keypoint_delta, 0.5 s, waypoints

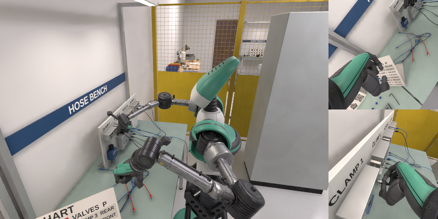R -316 660 1099, -46 89 9, 25 3 97, 0, tips 15 36 106, 19 56 108, 7 45 63, -10 42 56, -22 41 51. L -117 506 500, 0 100 0, 81 0 -59, 10, tips 17 -29 107, 18 -65 108, 6 -44 74, -10 -40 66, -21 -39 60. Base. Camera 886, 0 40 92, 100 1 0

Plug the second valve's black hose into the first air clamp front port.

R498496500500499500500499500t504518488i504481486m500500500r500500500l501500501 L500500500496500503504500497t500500499i500500500m500500500r499500500l500499500 B500500500
